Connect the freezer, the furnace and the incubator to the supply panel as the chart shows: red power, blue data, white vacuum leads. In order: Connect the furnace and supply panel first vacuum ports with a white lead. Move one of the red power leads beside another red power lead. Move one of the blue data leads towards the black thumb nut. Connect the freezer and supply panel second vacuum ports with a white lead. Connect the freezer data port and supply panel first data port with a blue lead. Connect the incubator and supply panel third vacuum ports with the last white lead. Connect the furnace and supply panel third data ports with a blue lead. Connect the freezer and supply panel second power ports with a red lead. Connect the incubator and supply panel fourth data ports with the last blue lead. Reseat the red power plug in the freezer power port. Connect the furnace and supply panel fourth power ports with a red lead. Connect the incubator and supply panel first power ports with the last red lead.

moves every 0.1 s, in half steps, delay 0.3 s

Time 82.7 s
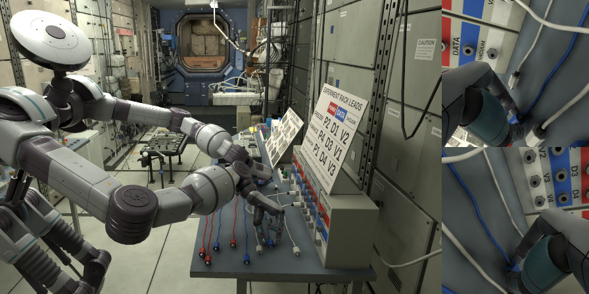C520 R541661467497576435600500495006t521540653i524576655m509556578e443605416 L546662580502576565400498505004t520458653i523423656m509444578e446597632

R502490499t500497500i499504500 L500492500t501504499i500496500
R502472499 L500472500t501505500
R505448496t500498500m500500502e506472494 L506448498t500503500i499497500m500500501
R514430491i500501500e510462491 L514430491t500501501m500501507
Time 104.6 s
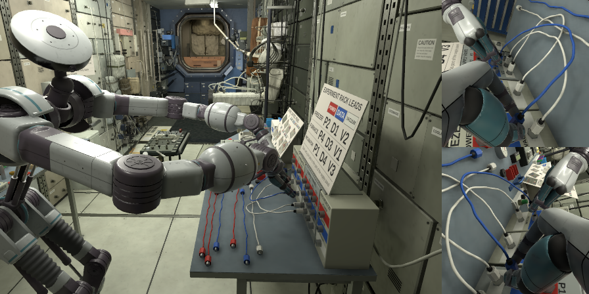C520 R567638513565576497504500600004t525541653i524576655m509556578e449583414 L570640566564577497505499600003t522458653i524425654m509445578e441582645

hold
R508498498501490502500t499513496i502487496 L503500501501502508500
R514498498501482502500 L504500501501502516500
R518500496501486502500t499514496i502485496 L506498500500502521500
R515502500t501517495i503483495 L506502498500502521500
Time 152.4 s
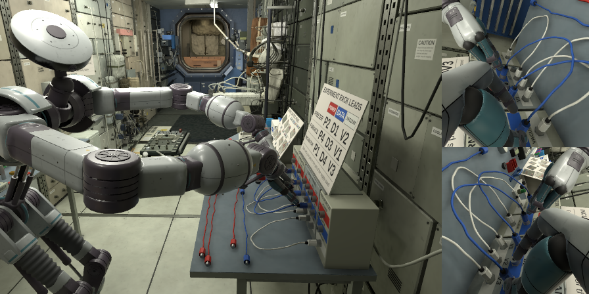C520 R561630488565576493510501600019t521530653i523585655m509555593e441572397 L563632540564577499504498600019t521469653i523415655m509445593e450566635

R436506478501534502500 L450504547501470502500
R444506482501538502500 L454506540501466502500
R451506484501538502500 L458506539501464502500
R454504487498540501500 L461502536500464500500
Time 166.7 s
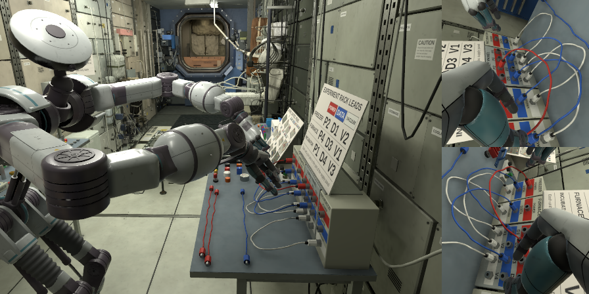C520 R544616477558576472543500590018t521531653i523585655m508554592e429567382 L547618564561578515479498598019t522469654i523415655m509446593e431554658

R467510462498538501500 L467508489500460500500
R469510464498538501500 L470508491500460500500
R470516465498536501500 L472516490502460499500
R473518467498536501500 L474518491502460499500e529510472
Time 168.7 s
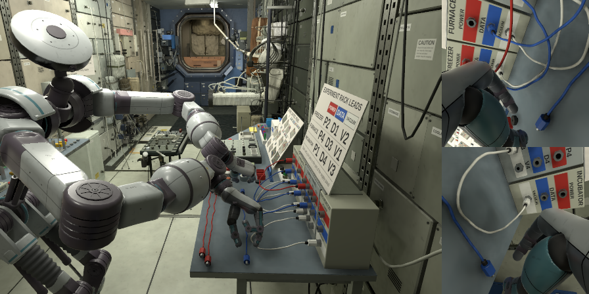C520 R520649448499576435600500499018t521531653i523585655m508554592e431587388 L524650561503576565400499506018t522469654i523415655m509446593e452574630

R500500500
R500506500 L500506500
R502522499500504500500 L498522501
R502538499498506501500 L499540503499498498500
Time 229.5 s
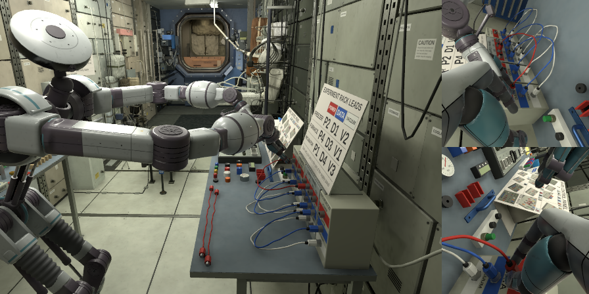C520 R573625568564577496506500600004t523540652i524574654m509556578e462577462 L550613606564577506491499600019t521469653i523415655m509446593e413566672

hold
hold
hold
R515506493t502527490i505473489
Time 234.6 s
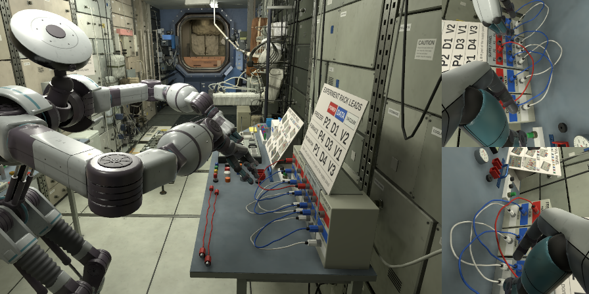C520 R528622508556576467551500586019t521531653i522586655m509555592e441576399 L518616583556577531453499588019t521469653i523415655m509446593e404564677

R440532406498538501500e459516456 L464548461500464500500e555526463
R441532408498540501500e463514462 L464548461500462500500
R443534407496542501500e463516463 L466548460502462499500
R445534413496542501500e467516471 L469550462503460501500
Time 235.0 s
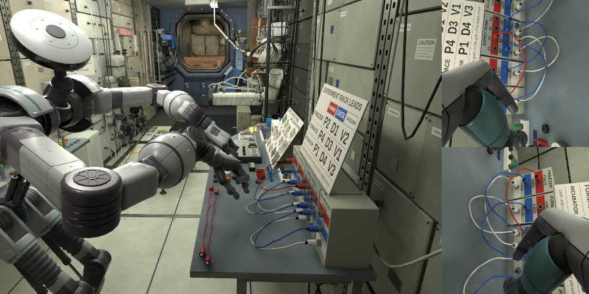C520 R516628489546577455570499571019t521531653i522586655m509555592e432580388 L511625576548577543434500575019t521469653i523415655m509446593e411569673

R448536416498542501500 L469552464503460501500
R452538423498542501500 L473550467503458501500
R458540427498542501500 L476548470503458501500
R463542438496542501500 L479546475503458501500
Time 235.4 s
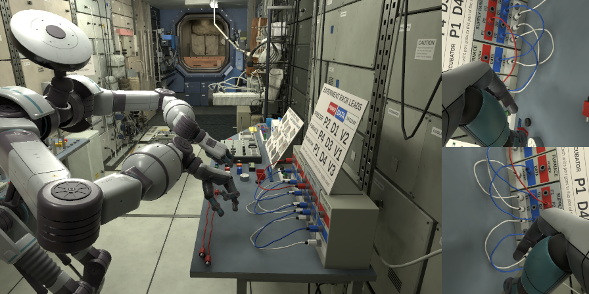C520 R504634470532577444587499550019t521531653i522586655m509555592e424583380 L504634569535577554416500555019t521469653i523415655m509446593e423576664

R470542447496542501500e497522505 L483544478503460501500e550540434
R473540456498540501500 L486542481503462501500e543536438
R476536459498536501500 L488538483503466501500e536534442
R480532469498528501500 L489532487501472502500e525530454
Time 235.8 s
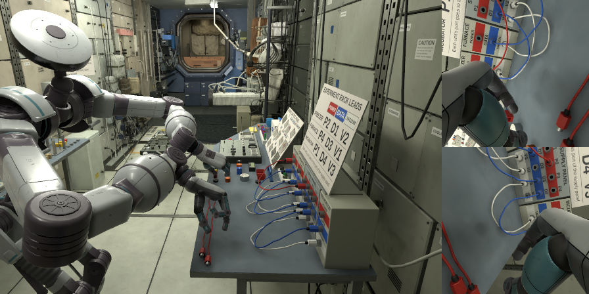C520 R494642456516577438597499523019t521531653i522586655m509555592e419588376 L498643564518577561404500529019t521469653i523415655m509446593e435585651

R488520476498520501500 L493520490501480502500
R494510487
L497504499503496501500
R498500501
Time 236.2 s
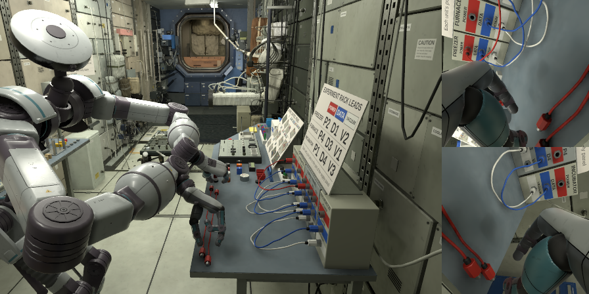C520 R490649449502577436600499501019t521531653i522586655m509555592e418592377 L495650561505577564400500507019t521469653i523415655m509446593e442592640

hold
hold
R502508499500502500500 L503514489500502500500t500497500i500503500
R502518499500504500500 L505526477
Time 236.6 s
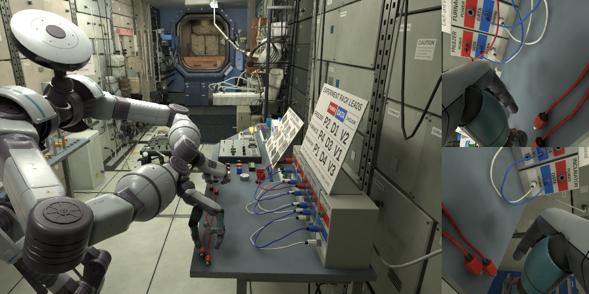C520 R489649448500576435600499499019t521531653i522586655m509555592e418593377 L494651561502576565400499504019t521469653i523415655m509446593e443593638

R502524499 L505540471498502501500t501489498i501511498m500500497
R501522497500502500500 L506544473498502501500t500499500i500501500m500499500
R499522498500502500500 L503544482t501495499i501506499m500500499
R498522501500502500500 L501536491500502500500t499504501i499495501m500500502
R500522500500502500500 L500524500t500503501
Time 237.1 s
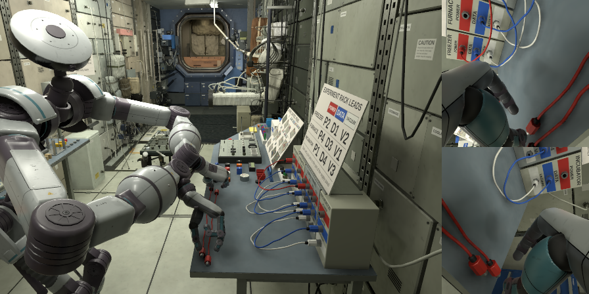C520 R489652448499576435600499497019t521531653i522586655m509555592e418595378 L495655557503576565400499505013t521465653i523419655m509446592e444596634

R500522500 L497514503i499496501e500500500
R500522500 L489506506
R500520500 L483504507
R500514500e503500503 L488504516
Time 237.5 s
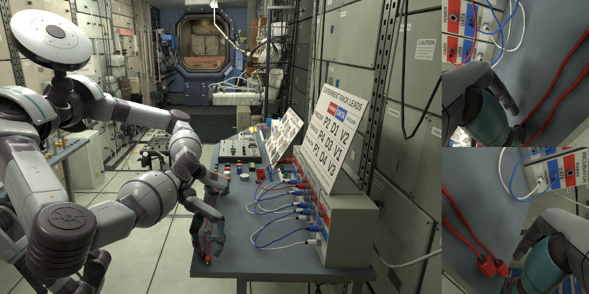C520 R489656447497576435600500496019t521531653i522586655m509555592e418597379 L496663555503576565400499506012t521465653i523419655m509446592e444600632

R501512502 L495504525
R501510502 L501504529
R501512502 L504504526i500502499
L504504518
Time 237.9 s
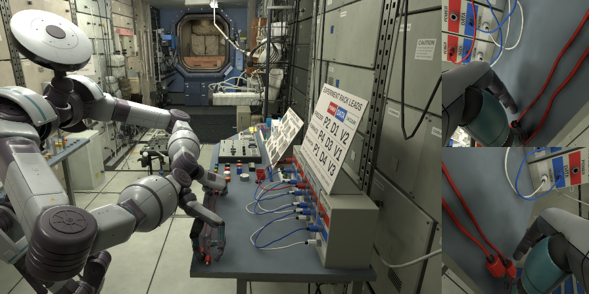C520 R489660447497576435600500495019t521531653i522586655m509555592e418599379 L494663556504576564400499507015t521466653i523416655m509446593e443600633

hold
hold
Li500499500
hold
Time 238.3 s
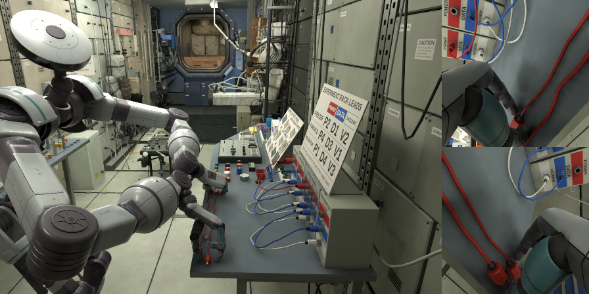C520 R489662447498576435600499495019t521531653i522585655m509555592e418599380 L494663560504577564400499506014t521466653i523419654m509446593e441599637

Rt500503500i500497500 Lt500496500i500501501
Rt500504500i500495500 Lt500495500i500502501
R500504500 L502504506503502501500t500495500
R500504500501498502500t500503501i501494500 Lt500495500i501505500
Rt500503500i501493499 Lt500495500i501505500
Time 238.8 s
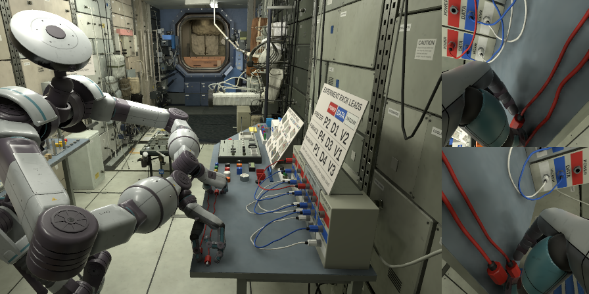C520 R489662447498576435600499495018t521531653i522585655m509555592e418599380 L494663560504577564400499506013t521466653i523419654m509446593e441599637

Rt500504500i501492499 Lt500498500i501506500
Rt500505500i501491499 Lt500501500i501507500
Lt500496499i501505499
Rt500504500i501491499 Lt501490497i502510497m500500497
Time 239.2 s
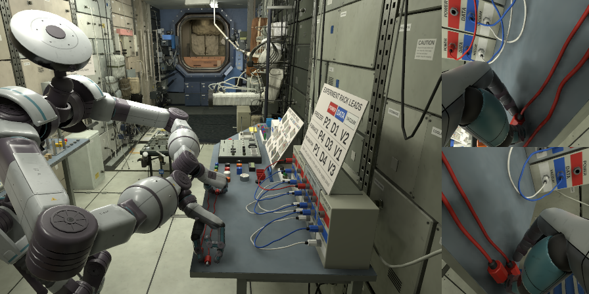C520 R489662447498576435600499496013t521535653i523583656m509555592e418599380 L495663560504576565400499508006t521460653i523421655m509446593e441599637

Rt500499500i501490499 L497506505t501484496i502514495m500501496
Ri502490499 Lt501486496i502515495
Ri502489499 Lt501486496i503516495m500500496
Ri502487499 Lm500500496
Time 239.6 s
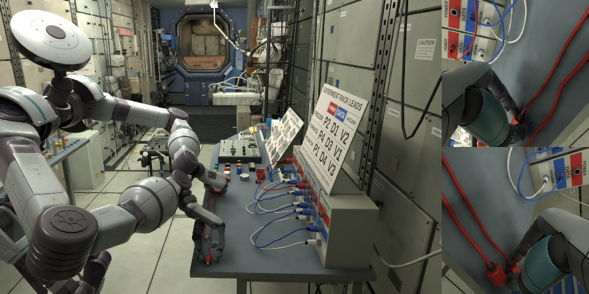C520 R490662448498576435600499496008t521539654i523581656m509555592e418599380 L495663560505576565400499508004t522459653i523423656m509446592e441599637

Ri502487498 Li503517495m500500496
R496496499t501502500i502487498 L499496503t502478493i504525491m500500496
R496482501t501510498i503483495m500500499 L498482501t503476491i505528489m500500496
R499472503t502521494i504478492m500499496 L498470501i505526490m500500496e505482503
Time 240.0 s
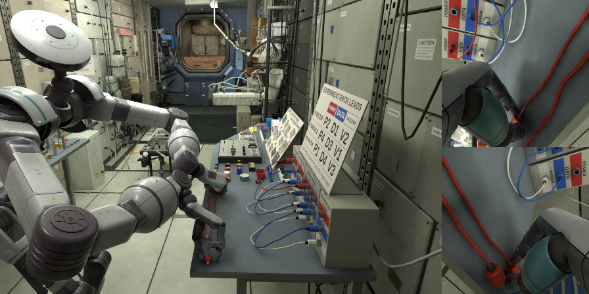C520 R490662448499576435600499496008t521538653i523579657m509555592e418599380 L495663560505576565400500508002t521457653i524423655m509446587e441599637

R501468502t502523493 L499466498t502482494i502519493m500500496e505480503
R501478502t502518495i502487495m500500496 L499478498t502489497i499513496m500499497e504486501
Rt502516496m500500496 L499490498
R500500500m500500496 Li501512496m500498499
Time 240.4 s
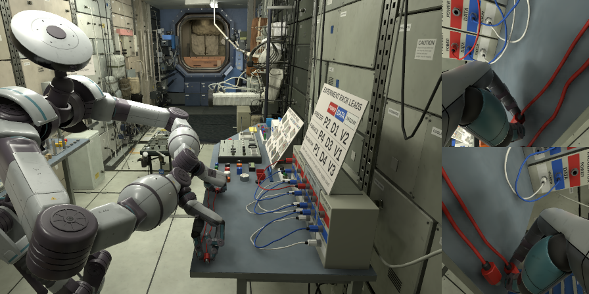C520 R489659448498576436600500496006t521536654i525570656m509555591e418598379 L494660561504576565400499507002t521457653i527424655m509446582e442597638

Rm500500496 Lt502487496
hold
Rm500500496 L500500500
hold
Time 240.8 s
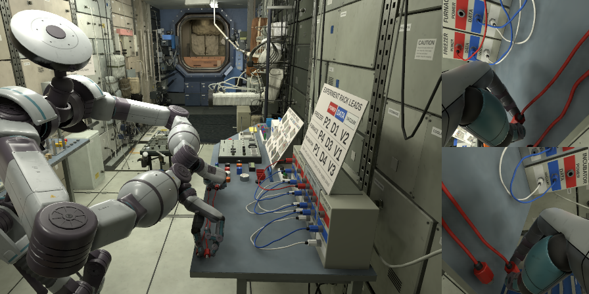C520 R489656448498576436600500496005t521538653i524572656m509554586e418597379 L494657560504576565400499507004t522459653i524424655m509445579e442595638

Rm500500496
R500494500 L500494500
R499472504m500501498 L499474498
R502448508500498500500 L502448493500504500500
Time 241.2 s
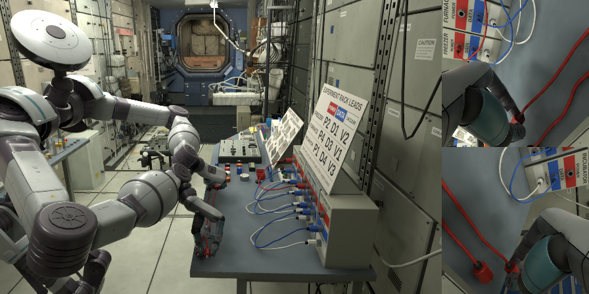C520 R489656448498576436600500496005t521538653i524572656m509554581e418596379 L494657560504576565400499507004t522458653i524424655m509444579e442595638

R514426517500488500500e511462496 L510426486500512500500
R524420522500476500500e510450493 L522418483500522500500
R531426526500468500500 L529426480500532500500
R533442525500464500500t503517495i502483495m500501500 L532440481500536500500t501486496i502514496e495452525
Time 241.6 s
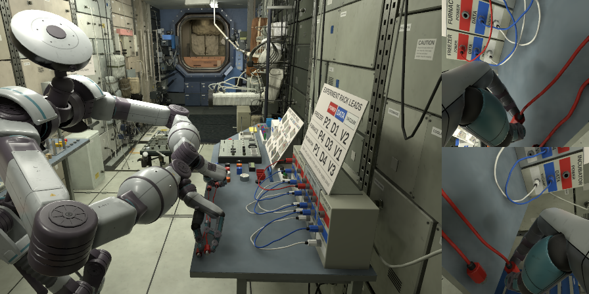C520 R489651449498576436600500497005t521538653i524572656m509555579e419595379 L494652560504576565400499508004t522458653i524424655m509444579e443594638

R535450524500462500500t504520494i503481494 L534450483498538501500t502483495i503517495
R537454524502462499500t504523493i504478492 L534454483498538501500t502480494i503520494
R537458524502462499500t504525492i505475491 L533458485498538501500t503478492i504522492
R537460524502460499500t504527491i505473489 L535458485497538499500t503475491i504524491
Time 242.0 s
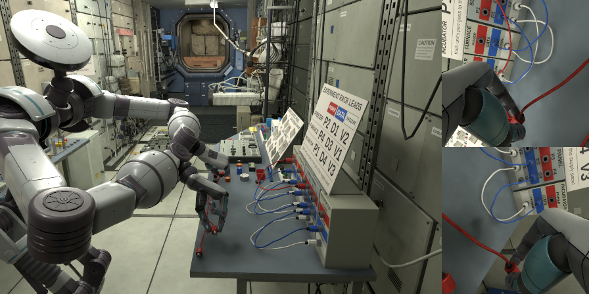C520 R496636454511576436599500516005t521538653i524572656m509555579e420586377 L500637556517576563404499527004t522458653i524424655m509444579e443584641

R537460524502460499500t504529490i503471488e486470481 L536460487497538499500t504474490i505526490
R538460521503460501500e486468483 L537460486498538501500e480468529
R538462521503462501500t504528490e487472485 L537462486498540501500e481468527
R542464520502462499500t505528490e489476487 L539464485498540501500e481472525
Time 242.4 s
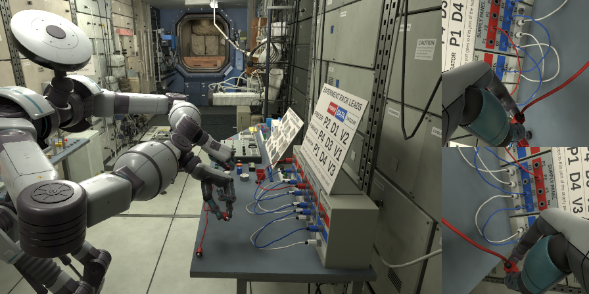C520 R504627459527576441591500542004t521539653i527572656m509556579e418581374 L508628552532576556414498551003t522458653i524424655m509444579e440578646

R543468522502462499500 L542468487498540501500e482478523
R547468521502460499500 L544468488498538501500e487476517
R550472520502460499500 L548472487497538499500
R554476518502460499500 L552478485497538499500
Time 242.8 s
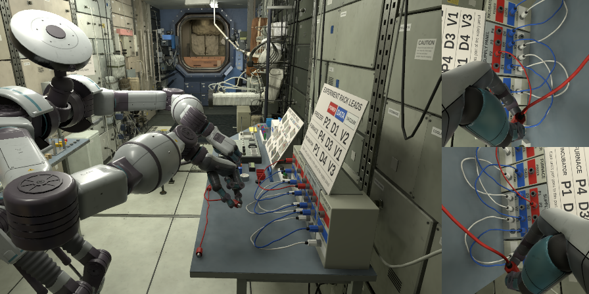C520 R512620464541576450577501564004t521539653i524572656m509556579e417575372 L516621548546576546431498572003t522457653i527424655m509444579e437572651

R559482521502462499500 L558482486498538501500
R566490521503462501500 L563488486498540501500
R576502520503460501500 L573500485498540501500
R585512517502462499500e532488528 L584512486498538501500e522488476
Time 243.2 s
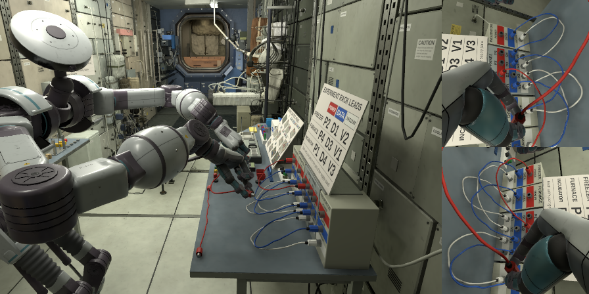C520 R522614469553576463557501582004t521539653i524572656m509556579e417571371 L525615545556576532452498588003t522457653i527424655m509444579e435568653

R593526514502464499500e541494537 L594528485498534501500e531494465
R599536513502468499500e546506544 L596538486497532499500t505475491
R596546511502472499500e550522551 L593546489497528499500
R589542509502476499500 L587540491499524498500
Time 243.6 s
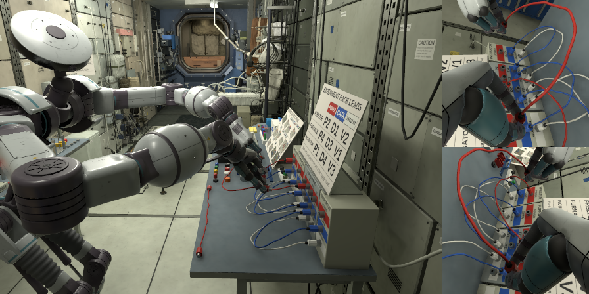C520 R536613473561576478533501594004t521539653i524572656m509556579e422569375 L539614541562577516477498597003t522457653i527424655m509444579e438565651

R575536505500480500500 L573536493500520500500
R559528502499484498500 L559528494500516500500
R542522499499490498500 L541522497500510500500
R527514498501494497500 L527514500499506498500
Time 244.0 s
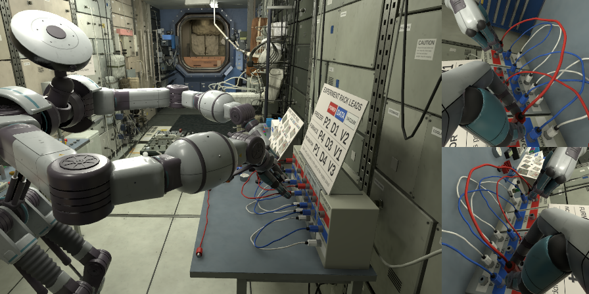C520 R555621476564577491513500599004t521539653i524572656m509556579e432571385 L558622538564577503497499600003t522457653i527424655m509444579e446568641

Ri505473489 L513506500t505475491
R502502499t504521494i503480493m500500499 Lt505482494i500519493m500500499
Rt503514496i502486496 Lt505488497i499512496
Rt503515496 Li499512496
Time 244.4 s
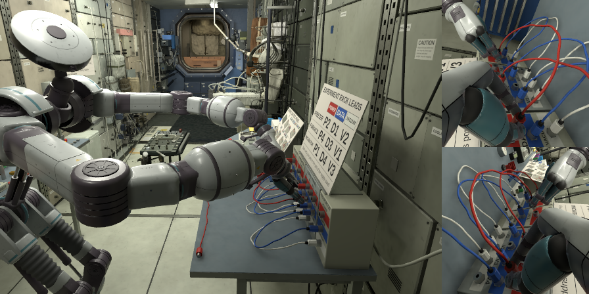C520 R565625477564576497505500600004t521539653i524572656m509556579e437577392 L568626536564577497505499600003t522457653i527424655m509444579e450574634

Lt502487496
hold
hold
hold
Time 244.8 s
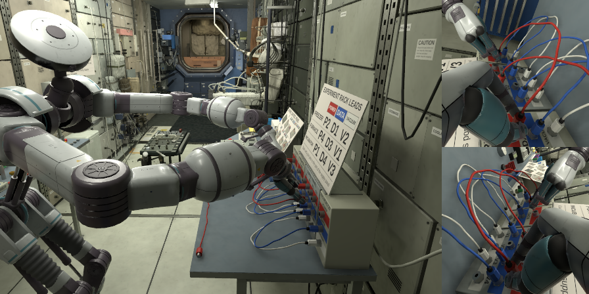C520 R565625477565576497505500600005t522539653i524573657m509556578e437578393 L568627537564577497506499600004t526459654i524424655m509444578e450575633

Lt500487496m500500501
hold
hold
R502500499 L500500500500502500500t499487496
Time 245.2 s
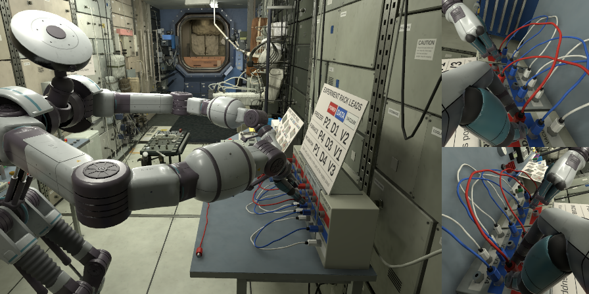C520 R565625477565576497505500600005t522539653i524573657m509556578e437578392 L568627537564577497506499600004t526458653i524424655m509444578e450575633

R509498501499500503500 L507500502499510498500
R516496503 L514498504501516496500
R518498505e514492517 L516500505501514497500
R515500501 L513500502
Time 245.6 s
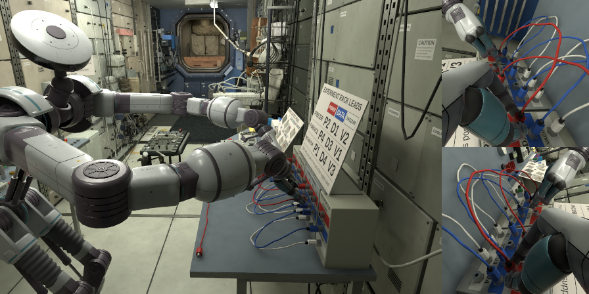C520 R566625477565576497505500600005t522539653i524573657m509556578e437578393 L568627537564577496507499600004t525458653i524424655m509444579e450575633

R511500496 L510502499t499488496
R508500498 L510500497
R511502496t501517495i503482494m500500501 L513502500t499486496i502514496
R513504496t501520494i504479493 L513504502t499484495i502516495
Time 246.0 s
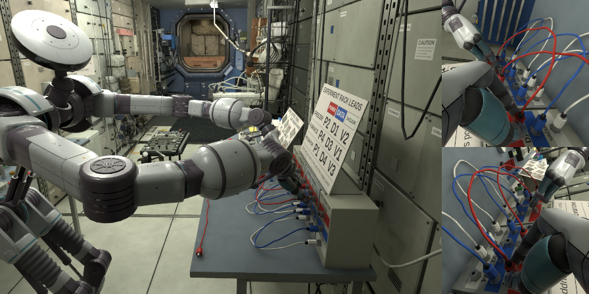C520 R569625477564577497505500600005t523539653i524573657m509556578e439577395 L571627537565576491515499599004t524458653i524424655m509444579e451578631

R511504496t501522493i504476492 Lt499481494i503519494
R510504497t501525492i504474490 Lt500479493i504521493
Rt501527490i504471488 Lt500476492i504524492
Rt502528490i506470488 Lt500474491i505526490
